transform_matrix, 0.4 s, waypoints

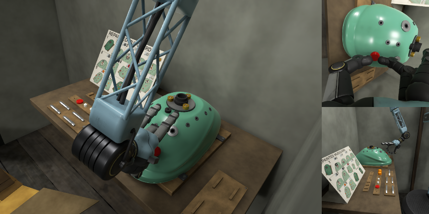R 506 -177 138, 71 21 -67, 66 13 74, 12, tips 0 -19 158, 30 124 157, 0 17 160, -30 124 157. Base. Camera 148 -490 626, 64 52 -57, 66 -74 7
matrix: -0.239 0.657 0.715 0.506 0.970 0.125 0.209 -0.177 0.048 0.743 -0.667 0.138; gripper: 0.012; thumb: 0.000 -0.019 0.158; index: 0.030 0.124 0.157; middle: 0.000 0.017 0.160; ring: -0.030 0.124 0.157
base: 0.000 0.000 0.000

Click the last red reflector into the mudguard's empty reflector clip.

matrix: -0.257 0.798 0.546 0.518 0.966 0.201 0.160 -0.023 0.018 0.569 -0.822 0.129; gripper: 0.036; thumb: 0.000 -0.031 0.158; middle: 0.000 0.029 0.160
